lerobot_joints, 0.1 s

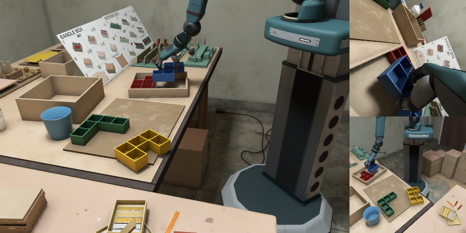R joints 52 53 113 -24 -30, 382 -425 87, -18 -26 -95, 88 -48 -4, 42, tips 15 18 124, 22 75 125, 4 76 125. Torso joints 749. Base. Camera 982 705 555, -42 -76 -49, -87 50 -3
{"j1.pos": 52.4, "j2.pos": 52.6, "j3.pos": 113.1, "j4.pos": -24.4, "j5.pos": -30.3, "grip.pos": 44, "thumb_x.pos": 15.4, "thumb_y.pos": 18.1, "thumb_z.pos": 124.2, "index_x.pos": 21.6, "index_y.pos": 75.3, "index_z.pos": 125.4, "middle_x.pos": 4.0, "middle_y.pos": 75.8, "middle_z.pos": 125.4, "t1.pos": 748.9, "forward.pos": 0.0, "left.pos": 0.0, "turn_left.pos": 0.0}

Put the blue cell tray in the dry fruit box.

{"j1.pos": 53.2, "j2.pos": 52.9, "j3.pos": 113.0, "j4.pos": -24.3, "j5.pos": -30.8, "grip.pos": 29, "thumb_x.pos": 19.4, "thumb_y.pos": 59.3, "thumb_z.pos": 108.9, "index_x.pos": 20.4, "index_y.pos": 47.4, "index_z.pos": 117.3, "middle_x.pos": 4.3, "middle_y.pos": 59.9, "middle_z.pos": 120.9, "t1.pos": 748.9, "forward.pos": -0.1, "left.pos": 0.0, "turn_left.pos": 0.0}
